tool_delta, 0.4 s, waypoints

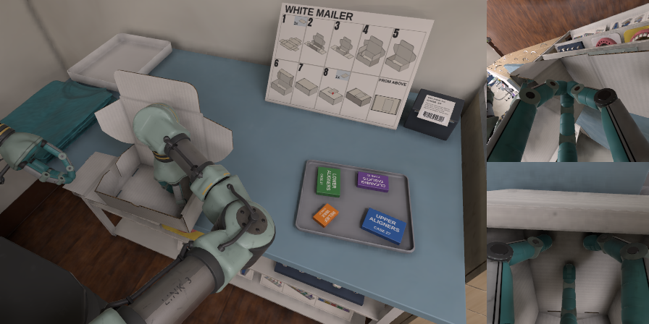R -196 636 456, 0 100 1, -75 1 -66, 44, tips 0 -31 145, 26 16 144, -24 16 144. L -475 574 467, 68 71 -19, -66 70 25, 0, tips 0 5 147, 5 -4 146, -5 -4 147. Base. Camera 1511, -4 76 65, 100 6 0

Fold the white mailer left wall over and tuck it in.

R502500512499501500510t500495501i504502502m495501502 L527543488537474479536t500474482i471518473m530519471 B500500500
